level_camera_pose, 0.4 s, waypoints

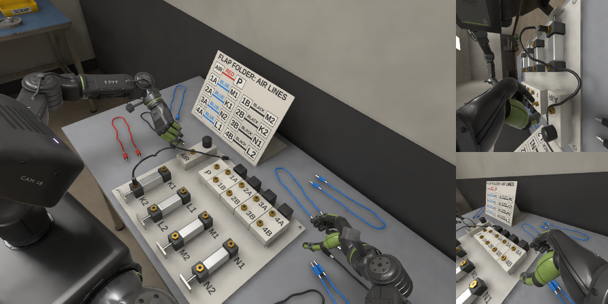R 255 668 376, -60 73 33, 47 -1 88, 60, tips 15 10 125, 21 84 125, 4 85 125, -12 85 122, -28 87 110. L -133 710 758, 68 73 3, -4 0 100, 14, tips 15 -27 124, 15 -67 125, 6 -43 74, -10 -40 66, -21 -39 59. Base. Camera 826, 4 71 70, 100 -6 0
R564667344440573533547499588060t500500500i500500500m500500500r500500500l500500500 L467678439568573503496500600014t500500500i500500500m500500500r500500500l500500500 B500500500

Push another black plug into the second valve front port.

L467691441566573483525500597014
